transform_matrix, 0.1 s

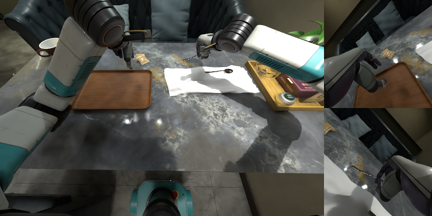R 658 -169 61, 26 2 -96, 94 21 26, 0, tips 18 40 104, 20 53 102, 7 33 73, -8 29 66, -17 31 59. L 540 130 116, 13 2 -99, -98 -17 -14, 40, tips 15 -20 122, 24 -75 123, 6 -75 123, -9 -31 78, -18 -33 71. Camera 165 1 373, 53 1 -85, 2 -100 0
right matrix: -0.203 0.943 0.264 0.658 0.978 0.206 0.017 -0.169 -0.039 0.262 -0.964 0.061; gripper: 0.000; thumb: 0.018 0.040 0.104; index: 0.020 0.053 0.102; middle: 0.007 0.033 0.073; ring: -0.008 0.029 0.066; little: -0.017 0.031 0.059
left matrix: 0.170 -0.976 0.135 0.540 -0.985 -0.168 0.024 0.130 -0.001 -0.137 -0.991 0.116; gripper: 0.040; thumb: 0.015 -0.020 0.122; index: 0.024 -0.075 0.123; middle: 0.006 -0.075 0.123; ring: -0.009 -0.031 0.078; little: -0.018 -0.033 0.071

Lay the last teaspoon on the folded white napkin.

right matrix: -0.091 0.950 0.299 0.628 0.996 0.084 0.036 -0.147 0.009 0.301 -0.953 0.056; thumb: 0.019 0.044 0.102; index: 0.020 0.050 0.100; ring: -0.008 0.030 0.065; little: -0.017 0.031 0.060
left matrix: 0.171 -0.976 0.135 0.540 -0.985 -0.169 0.025 0.130 -0.001 -0.138 -0.991 0.116; gripper: 0.041; thumb: 0.015 -0.019 0.122
